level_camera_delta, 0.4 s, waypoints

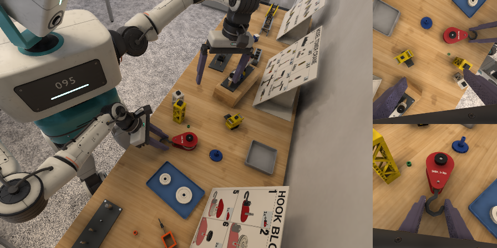R -33 706 378, 60 79 5, 8 0 -100, 42. L 147 471 513, -6 100 -5, -98 -7 -19, 128. Base. Camera 725, 6 83 56, 100 -8 0

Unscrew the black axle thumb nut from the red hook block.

R500500500500500500492 L493536493492559502500 B500500500
